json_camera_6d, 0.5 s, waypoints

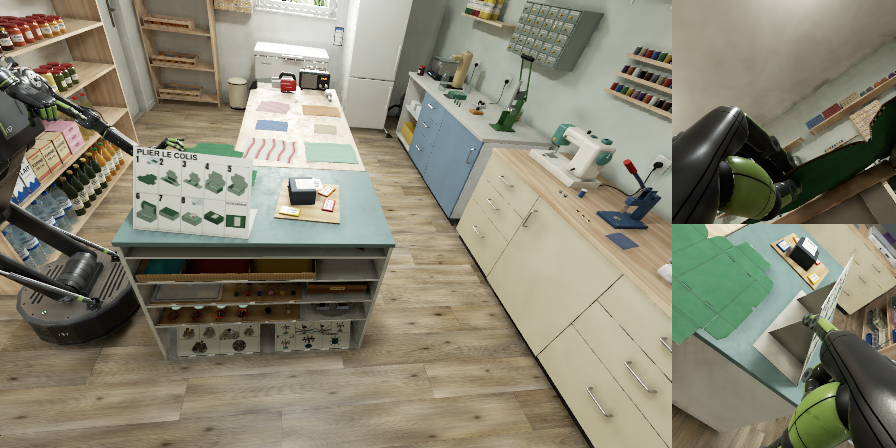R -965 -338 1060, -13 77 63, 98 -1 21, 89, tips 15 -12 123, 26 143 97, 6 40 64, -10 38 59, -21 37 54. L -809 -386 1637, 95 22 24, -32 74 59, 0, tips 16 -38 124, 21 -50 125, 4 -50 125, -12 -49 122, -27 -87 110. Base. Camera 1701, 12 -77 -63
{"right": {"position": [-0.965, -0.338, 1.060], "rotation": [-0.170, -0.642, 0.748, 0.977, -0.012, 0.212], "gripper": 0.089, "thumb": [0.015, -0.012, 0.123], "index": [0.026, 0.143, 0.097], "middle": [0.006, 0.040, 0.064], "ring": [-0.010, 0.038, 0.059], "little": [-0.021, 0.037, 0.054]}, "left": {"position": [-0.809, -0.386, 1.637], "rotation": [0.044, 0.636, -0.770, -0.320, 0.739, 0.592], "gripper": 0.000, "thumb": [0.016, -0.038, 0.124], "index": [0.021, -0.050, 0.125], "middle": [0.004, -0.050, 0.125], "ring": [-0.012, -0.049, 0.122], "little": [-0.027, -0.087, 0.110]}, "base": [0.000, 0.000, 0.000]}

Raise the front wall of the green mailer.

{"right": {"position": [-0.965, -0.338, 1.060], "rotation": [-0.170, -0.643, 0.747, 0.977, -0.013, 0.212], "gripper": 0.089, "thumb": [0.015, -0.012, 0.123], "index": [0.026, 0.143, 0.097], "middle": [0.006, 0.041, 0.064], "ring": [-0.010, 0.038, 0.059], "little": [-0.021, 0.038, 0.054]}, "left": {"position": [-0.805, -0.375, 1.626], "rotation": [0.044, 0.634, -0.772, -0.321, 0.741, 0.590], "gripper": 0.000, "thumb": [0.020, -0.070, 0.107], "index": [0.019, -0.032, 0.117], "middle": [0.004, -0.044, 0.122], "ring": [-0.012, -0.044, 0.120], "little": [-0.027, -0.089, 0.110]}, "base": [-0.001, 0.015, 0.000]}
